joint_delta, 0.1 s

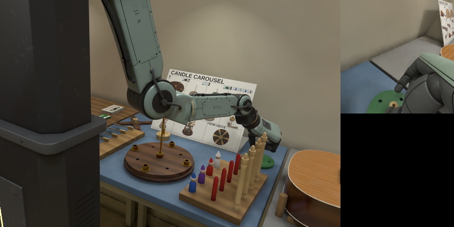R joints 25 12 74 -14 -40 57, 654 -268 67, 43 14 -89, 39 -92 5, 20, tips 20 29 148, 20 83 150, 8 52 89, -14 48 79. Torso joints 780. Base. Camera -398 -414 527, 84 44 -34, 48 -87 7

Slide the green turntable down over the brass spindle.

R502497491499516503501t500500500i500500500m500500501r500500500
